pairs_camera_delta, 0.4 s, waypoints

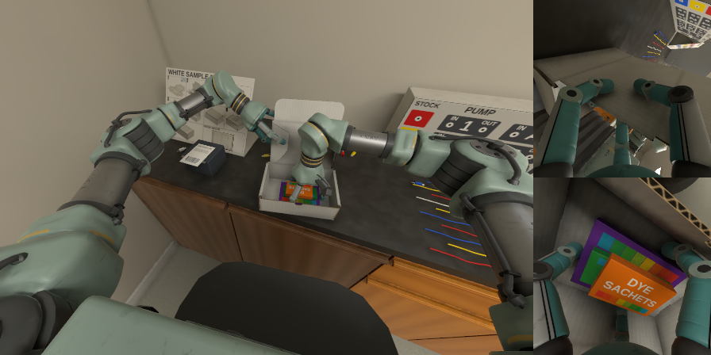R 120 58 597, -1 69 72, -99 -11 9, 111, tips 0 -63 147, 55 32 146, -55 32 147. L 50 -126 577, 78 60 19, 59 -80 10, 33, tips 0 26 146, 20 -9 146, -22 -13 147. Base. Head 13 46. Camera 487, 0 -69 -72

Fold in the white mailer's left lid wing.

R: position x=+1 y=+8 z=+7 rotation rx=-0.2 ry=+0.5 rz=-0.1 grip=-4 thumb thumb_x=+0 thumb_y=+1 thumb_z=+1 index index_x=-2 index_y=+3 index_z=+1 middle middle_x=+4 middle_y=-3 middle_z=+1 | L: position x=-68 y=-6 z=+5 rotation rx=+0.5 ry=+0.5 rz=+0.3 grip=+37 thumb thumb_x=+0 thumb_y=+13 thumb_z=+0 index index_x=+18 index_y=-13 index_z=+0 middle middle_x=-15 middle_y=-8 middle_z=+0 | base forward=+0 left=+0 turn_left=+0.0
